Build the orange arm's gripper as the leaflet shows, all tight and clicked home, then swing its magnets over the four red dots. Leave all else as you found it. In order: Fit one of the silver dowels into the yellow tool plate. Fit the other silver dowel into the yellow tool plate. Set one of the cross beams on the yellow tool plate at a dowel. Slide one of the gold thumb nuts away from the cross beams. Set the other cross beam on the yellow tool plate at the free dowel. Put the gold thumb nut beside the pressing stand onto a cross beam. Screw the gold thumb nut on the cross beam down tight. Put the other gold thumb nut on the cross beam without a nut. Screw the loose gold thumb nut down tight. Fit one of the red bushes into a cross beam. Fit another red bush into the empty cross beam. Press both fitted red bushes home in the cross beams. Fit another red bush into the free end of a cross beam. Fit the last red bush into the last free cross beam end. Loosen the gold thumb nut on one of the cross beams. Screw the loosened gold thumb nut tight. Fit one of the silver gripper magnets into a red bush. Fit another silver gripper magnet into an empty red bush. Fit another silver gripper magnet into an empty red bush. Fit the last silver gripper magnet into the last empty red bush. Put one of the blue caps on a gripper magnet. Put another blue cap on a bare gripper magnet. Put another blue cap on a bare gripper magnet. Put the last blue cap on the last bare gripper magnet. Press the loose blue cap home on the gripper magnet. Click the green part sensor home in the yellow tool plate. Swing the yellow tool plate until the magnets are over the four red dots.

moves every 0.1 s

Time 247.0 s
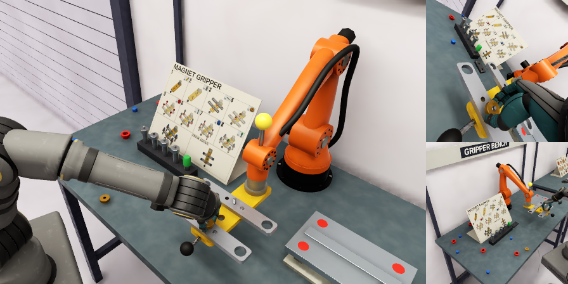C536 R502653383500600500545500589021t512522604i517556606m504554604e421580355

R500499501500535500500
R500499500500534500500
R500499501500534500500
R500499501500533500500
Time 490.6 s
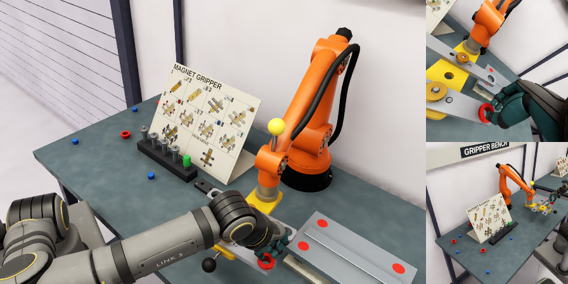C536 R533648360499600499586501551014t513526604i518552605m504552605e440614318

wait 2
R500500501
R500501501
R500503501
R500505501
R500506501
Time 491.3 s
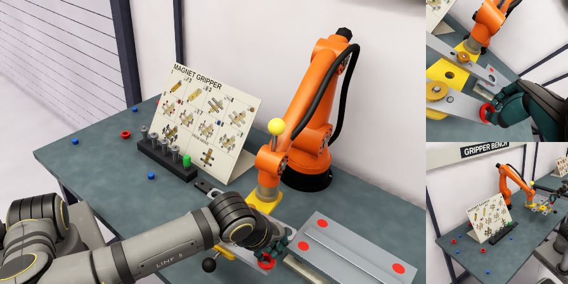C536 R533649360499600499586501551014t513526605i518552605m504552605e440614318

R500506501
R500506500
R500505500
R500505500
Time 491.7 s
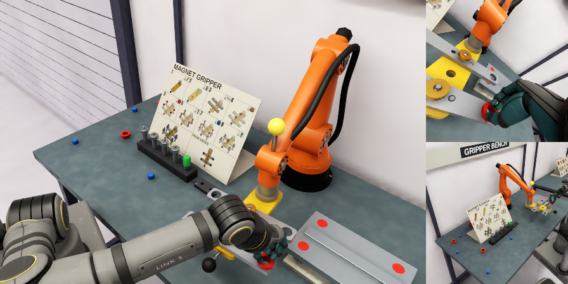C536 R533651360500600499586501551014t513526605i518552605m504552605e439614318

R500505500
R500506500
R501506500
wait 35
R501505500
R501503500
R501501501
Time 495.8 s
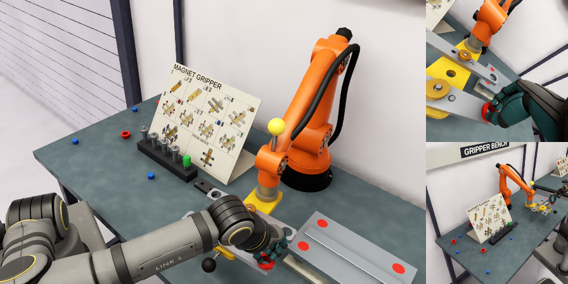C536 R533651360500600499586501551014t513526605i518552605m504552605e439615318

R501498501
R501497501
R500496500
R500495500
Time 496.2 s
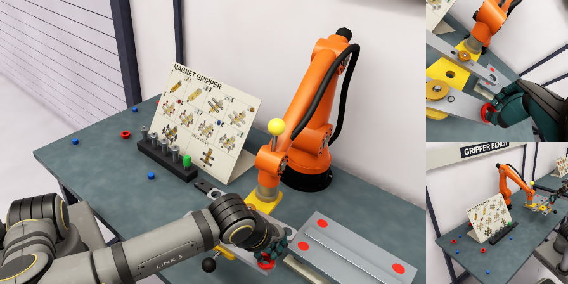C536 R533650360499600499586501551014t513526605i518552605m504552605e440614318

hold
R500498500
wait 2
R500500501500498500500t500495500i500506500m500506500
R501500501500496500500t500489500i500511500m500511500
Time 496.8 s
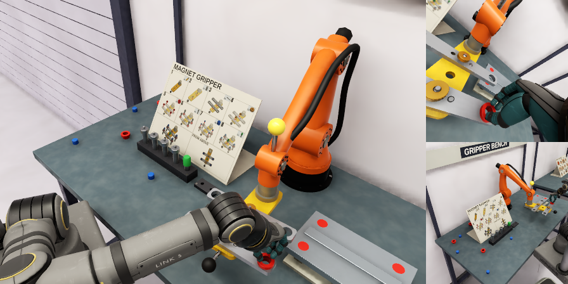C536 R532649360499600499586501551015t513525605i518553605m504553605e439614318

R501500501500493500500t500484500i500516500m500516500
R501500501500490500500t500486500i500514500m500514500
R501500501500488500500e506503502
R502500501500486500500
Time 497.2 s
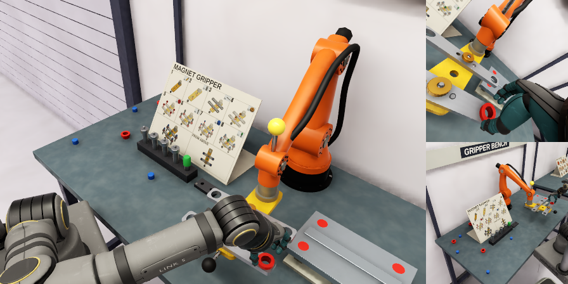C536 R533649360499600499580501559047t513510605i518570605m504570605e441616318

R502500500500486500500i500501500m500501500
R502500500500485500500e509503503
R501500500500487500500
R500500501500489500500e506498504
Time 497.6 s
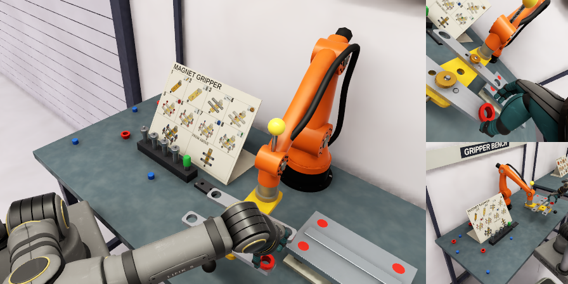C536 R533649360500600499570501572050t513508605i518571605m503571605e444617319

R500500501500492500500
R501500501
R501500500500497500500
hold
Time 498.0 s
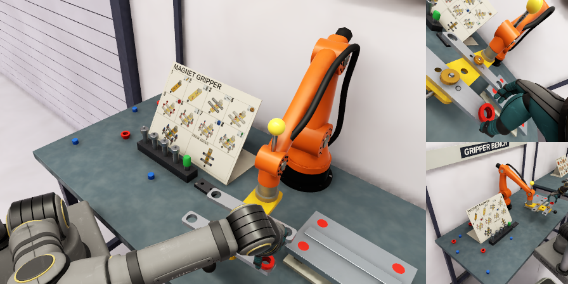C536 R533649360500600499564501577050t513508605i518571605m503571605e445617320

hold
hold
R501501501
R501503501
R500505501
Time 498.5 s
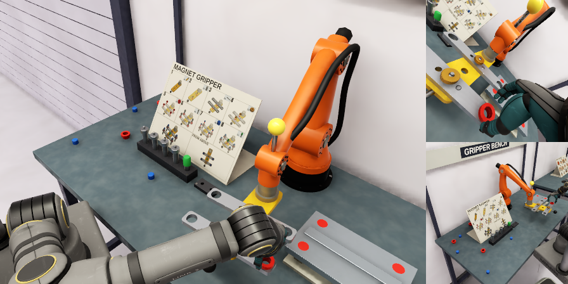C536 R533650360500600499564501577050t513508605i518571605m503571605e445617320

R500506501
R499506500
R500506500e498496500
R500505500
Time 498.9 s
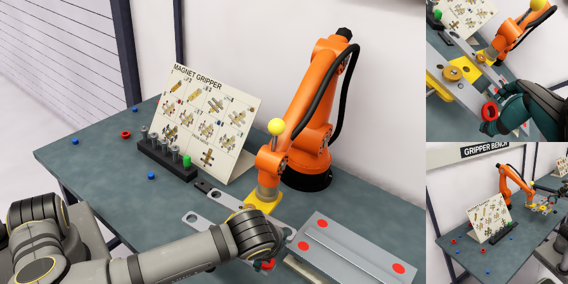C536 R533652360500600499564501577050t513508605i518571605m503571605e445618320

hold
R500502501e499495502
hold
R500500501
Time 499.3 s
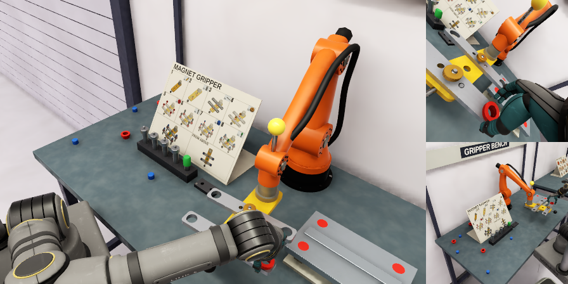C536 R533653360500600499564501577050t513508605i518571605m503571605e444616320

hold
hold
R501501500
R501502500
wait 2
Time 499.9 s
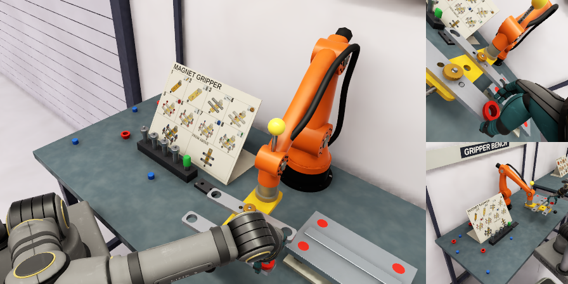C536 R533653360500600499564501577050t513508605i518571605m503571605e444616320

hold
Rt500503500i500497500m500497500
Rt500505500i500495500m500495500
Ri500495500m500495500
Rt500505500i500495500m500495500
Rt500504500i500495500m500495500
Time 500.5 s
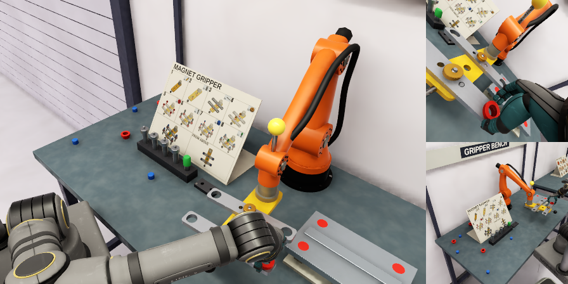C536 R533653360500600499564501577041t513512605i518566605m504566605e444616320

Rt500504500i500495500m500495500
Rt500504500i500495500m500495500
Rt500504500i500495500m500495500
Rt500505500i500495500m500495500
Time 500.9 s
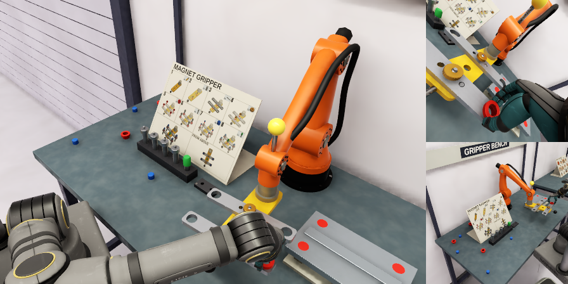C536 R533653360500600499564501577032t513516605i518561605m504560605e444616320

Rt500505500i500495500m500495500
Rt500506500i500495500m500499500
Rt500507500i500494500
Rt500502500i500493500
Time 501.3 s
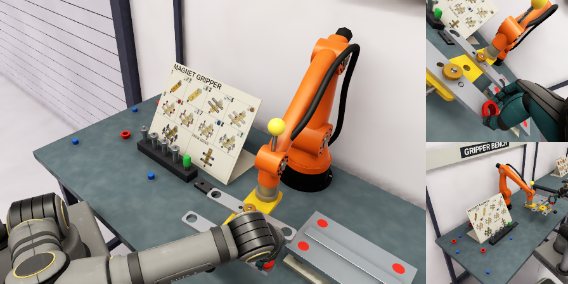C536 R533653360500600499564501577026t512518605i518557606m503557606e444616320

Rt500501499i500494499
Rt501509498i500494498m500496499
Rt502514497i500493498m500495499
Rt502513498
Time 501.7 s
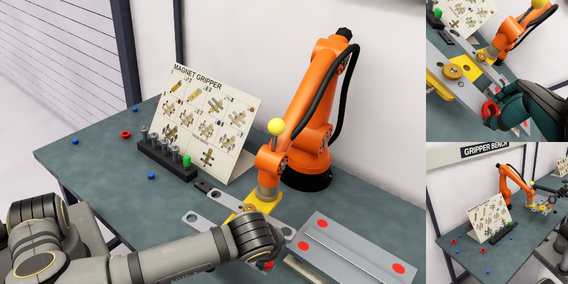C536 R533653360500600499564501577024t512519605i518555606m503556605e444616320

hold
hold
hold
hold
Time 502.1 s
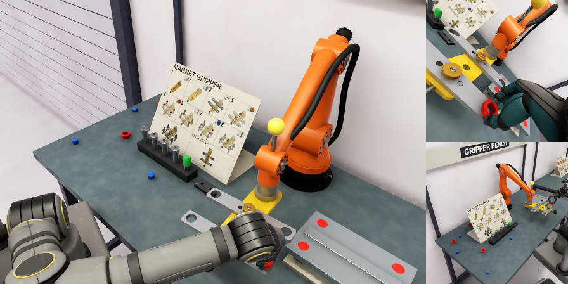C536 R533653359500600499564500577023t512520605i519556606m503555605e444616320

hold
hold
R500500501
R500499501t501511498
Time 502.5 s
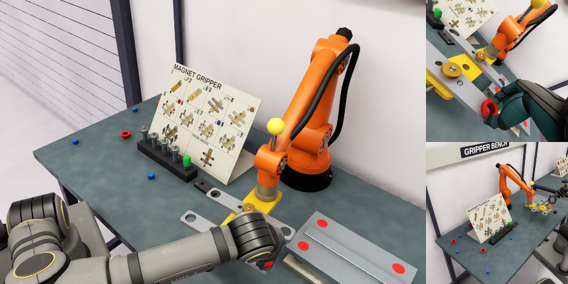C536 R533653360500600499564500577022t512520605i519556606m503555605e444616320

hold
hold
R500499501
hold
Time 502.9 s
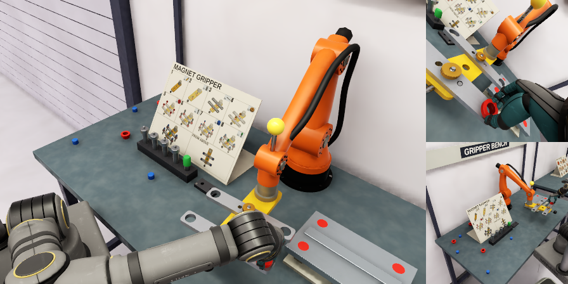C536 R533653360500600499564501577022t511521605i519557606m503555605e444616320

R500499501i498491498
hold
Rm501497499
hold
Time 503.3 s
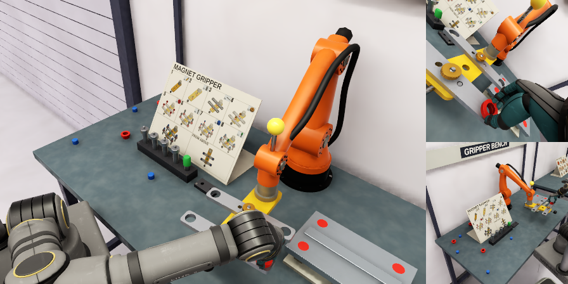C536 R533653360500600499564501577022t511521605i518557607m503555605e444615320

hold
R500498500t502506499i500496499m500499500
R500496501t501502500i500500499m500501500
R500495501t501499499i500502499m500503500
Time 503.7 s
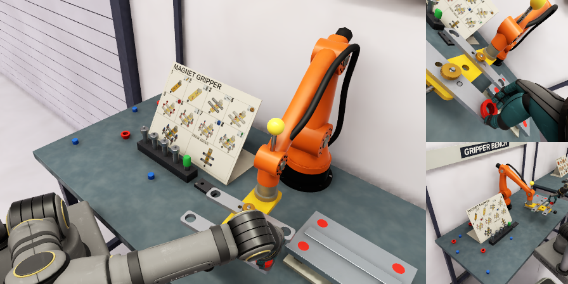C536 R533652360500600499564501577023t511520605i519557607m503555605e444615320

R500495501t501497499i499504499m500505500
R500496500t501492499i499508499m500510500
Rt501488500i499512500m500514500
Rt501490500m500511500
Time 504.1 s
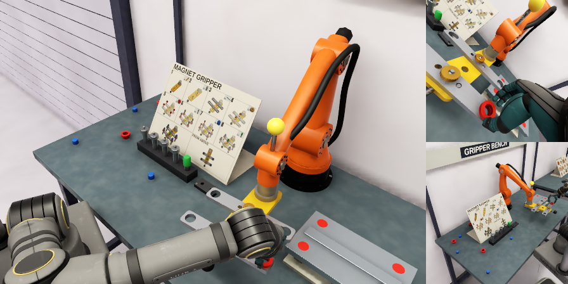C536 R533651360500600499564501577039t512514604i518565605m503565606e444615321

hold
Rt500498500
hold
R500500501499502500500
R500499501499504500500
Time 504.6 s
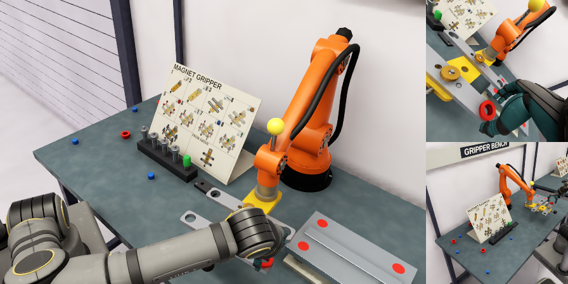C536 R533651360500600499564501577051t513508605i517571606m503571605e444615321

R499498501500508500500
R499497501500512500500
R499496501500517500500
R499495501500520500500
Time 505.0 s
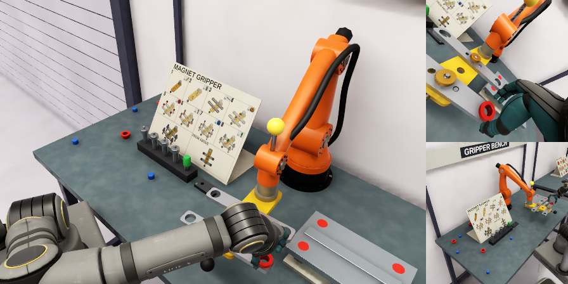C536 R533650360500600499571501570051t513508605i517571606m503571605e441611321

R499495501500521500500
R499495501500522500500
R499495501500521500500
R499495501500518500500
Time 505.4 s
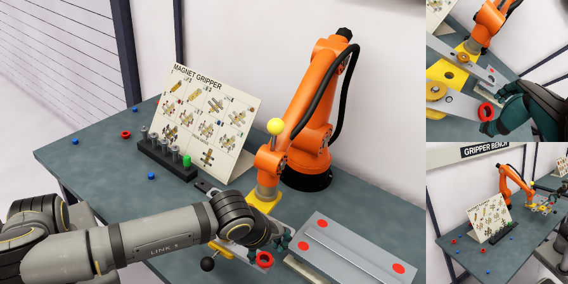C536 R532648360499600499588501548051t513508605i517571606m503571605e437604323

R500495501500514500500
R500496501500510500500
R501498500500506500500
R500499500500503500500
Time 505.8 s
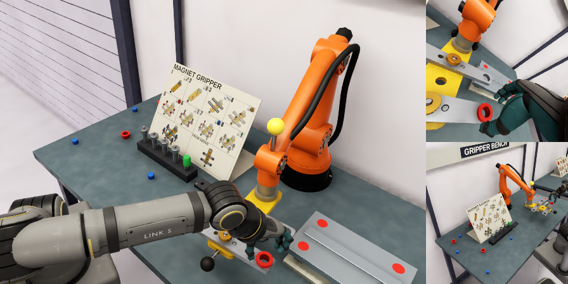C536 R532647360499600499593501536051t513508605i517571606m503571605e435599326

hold
hold
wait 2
R501501501
R502503501
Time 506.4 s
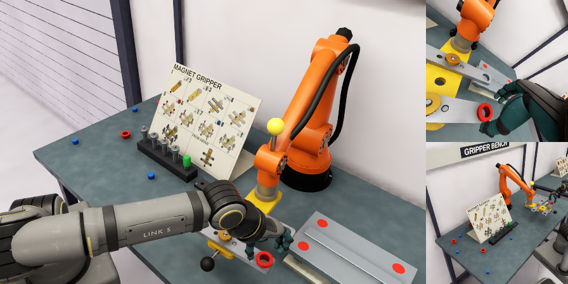C536 R532647360499600499594501535051t513508605i517571606m503571605e434599326

R502505502
R502507502
R501509502
R501509501
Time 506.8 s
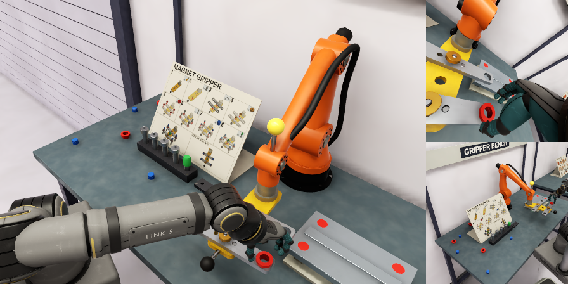C536 R532650361499600499594501535051t513508605i517571606m503571605e435599326

R500509501
R500508500
R500506500
R501504500
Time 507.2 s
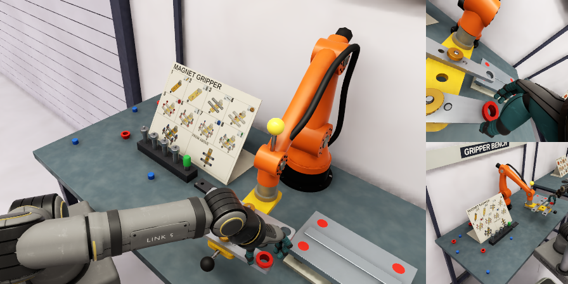C536 R532652361499600499594501535051t513508605i517571606m503571605e435599326

hold
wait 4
R500501500
R500502500
hold
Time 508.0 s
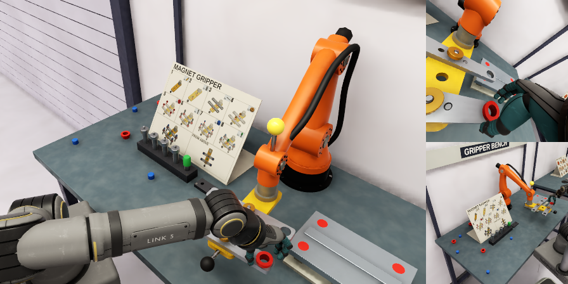C536 R532653361499600499594501535051t513508605i517571606m503571605e435600326

hold
hold
Rt500503500i500499500m501497500
Rt500505500i500493500m501495500
Ri500491500
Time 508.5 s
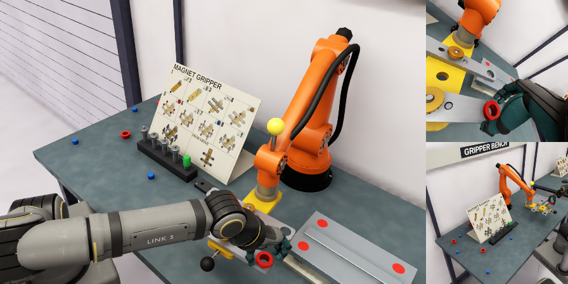C536 R532653361499600499594501535045t513510605i517568606m504568605e435600326

Rt500505500i500496500m500495500
Rt500504500i500496500m500495500
Rt500504500
Rt500501500m500499500
Rt500505499i500495499m500497499
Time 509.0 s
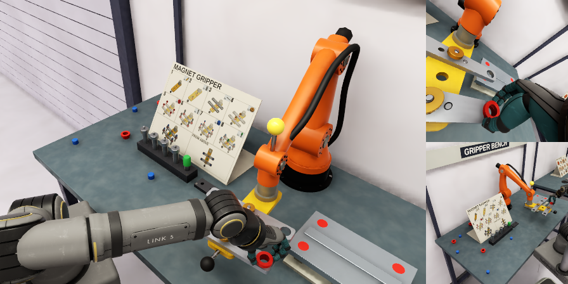C536 R532653361499600499594501535035t513515605i517562606m504563605e435600326

Rt500508499i500494499m500496499
Rt500508499
hold
Rt500504499i500499499m500499500
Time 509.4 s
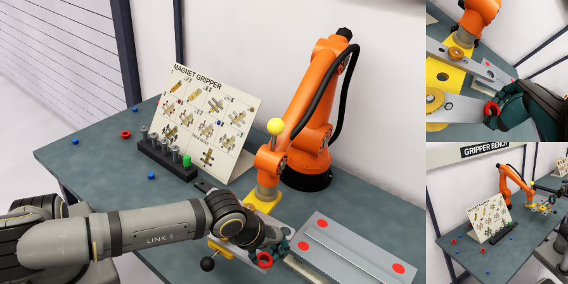C536 R532653361499600499594501535027t513519604i518559605m504560605e435600326

Rt500502500
Rt500501500i500501500m500501500
Rt499500500i500497500m500499500
Ri500501501m500501500
Rt499500500
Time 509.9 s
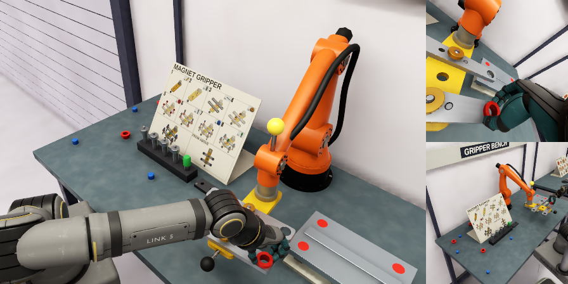C536 R532653361499600499594501535031t513518604i518560605m504561605e435600326

hold
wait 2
R500499501t500501500
hold
R500498501
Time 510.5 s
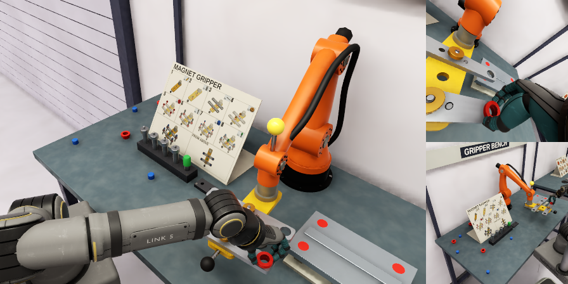C536 R532653361499600499594501535032t513517605i518561606m504562605e435600326

hold
R501498501
hold
hold
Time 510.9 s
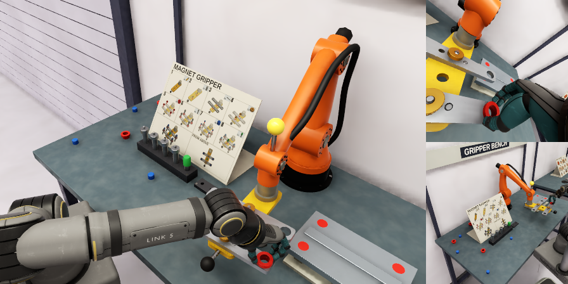C536 R532652361499600499594501535032t513517605i518561606m504562605e435599326

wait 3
R501500500t500499500i500501500
R501499500t500495500i500505500m500505500
Rt500490500i500510500m500509500
R500499501t500490500i500511500m500510500
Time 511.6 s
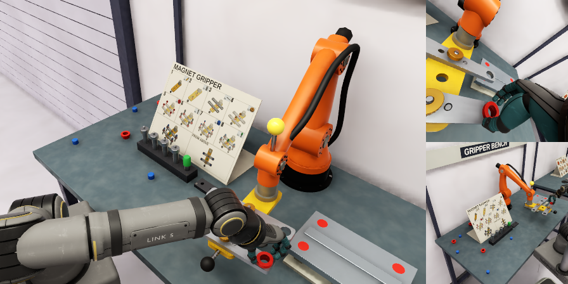C536 R532652361499600499594501535039t513514605i518565606m504566605e435599326

R500499501
Rt500496500
hold
hold
R500490500e500501498
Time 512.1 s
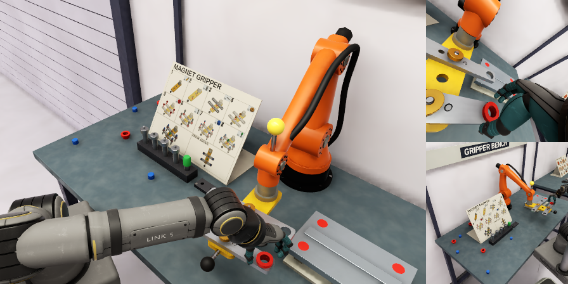C536 R532652361499600499594501535054t513506605i518573606m503572605e435599326

R500480501
R497468505
R491464511500499500500
R480470527500496500500
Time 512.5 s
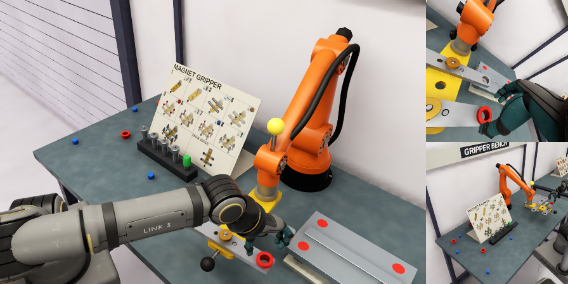C536 R531643362499600499594501535054t513506605i518573606m503572605e434598327

R470479542500494500500
R462489554500492500500
R458494558500492501500e481487507
R457498558500491501500
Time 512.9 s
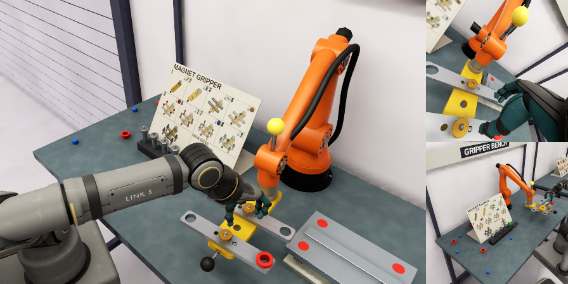C536 R522638375500600499591500541054t513506605i518573606m504572605e428592330

R458499557500491501500
R458498557500491501500
R456497558501492501500e491492508
R455496558501492501500
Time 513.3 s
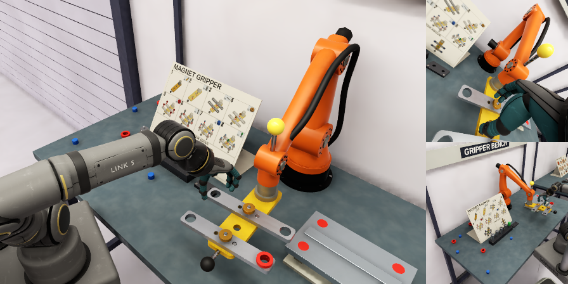C536 R505637396500600498586501551054t513506605i518573606m504572605e423589333

R455496558501491501500
R455497558500489500500e501492511
R454498559500487500500
R452500559500486500500
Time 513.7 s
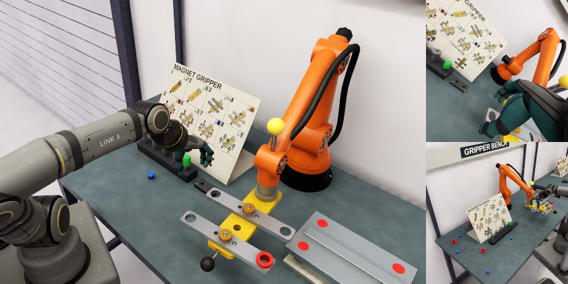C536 R490636415500600498580501561054t513506605i518573606m504572605e423586336

R450502558501485501500e509492516
R449505557501485501500
R449506556501484501500
R451506555500484501500e509489527
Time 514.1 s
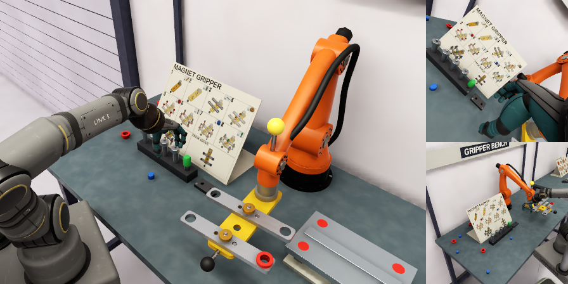C536 R475637432500600498570501572054t513506605i518573606m504572605e425583343

R451506555500484501500
R452506554501484500500
R452506554501484500500
R453505554501485500500
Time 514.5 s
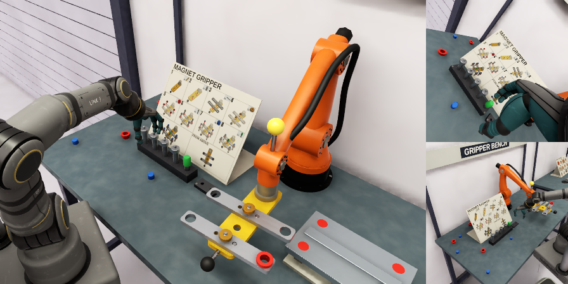C536 R458639450500600498555502583054t513506605i518573606m504572605e426578354

R455505555501485501500e494490546
R456508557501485501500
R458511558501485501500
R461514560501485500500
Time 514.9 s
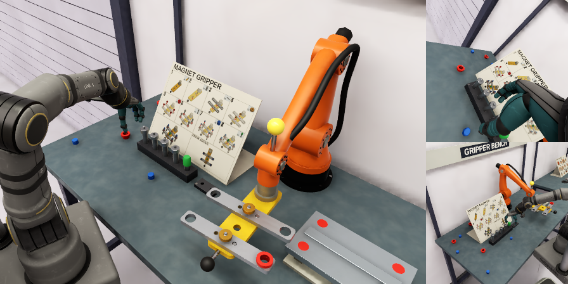C536 R441642470499600498538502592054t513506605i518573606m504572605e422575371

R465515561501485500500
R469517564501486499500
R471520566502486499500
R474522566502486500500
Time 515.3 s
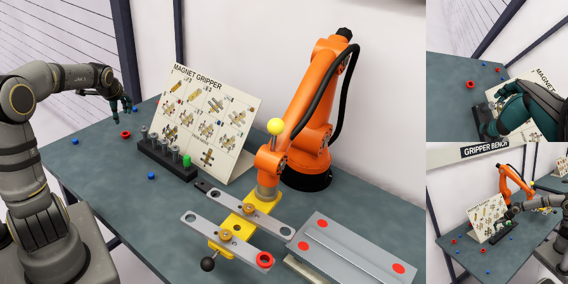C536 R429648491501600497522502597054t513506605i518573606m504572605e406578393

R477522564501486501500
R482519556501487501500
R486515548501489501500
R491510535502492501500
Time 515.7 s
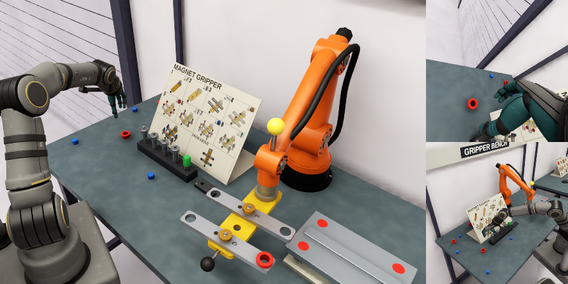C536 R421655510500600497508503600054t513506605i518573606m504572605e404588412

R494505523502495500500
R497502512502497500500
R499500505
hold
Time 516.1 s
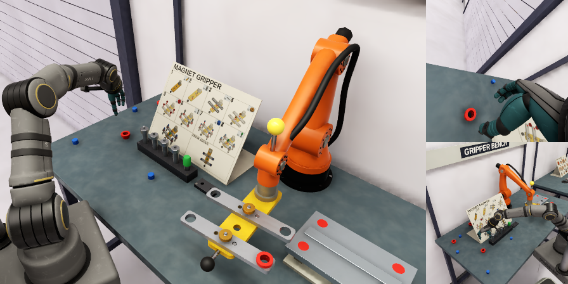C536 R419657516500600499503501600054t513506605i518573606m504572605e404592416

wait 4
R502499499
R502498499
hold
hold
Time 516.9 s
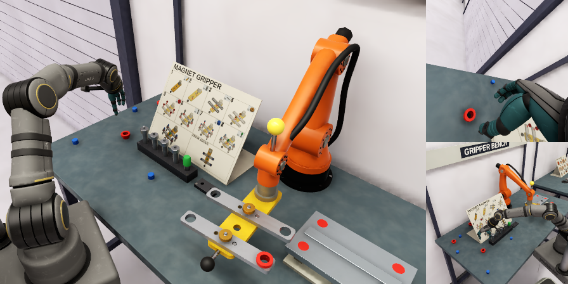C536 R419656517500600499503501600054t513506605i518573606m504572605e405592416

hold
R501503500500503500500
R502508501500506500500
R502516503500511500500
R502523505500515500500
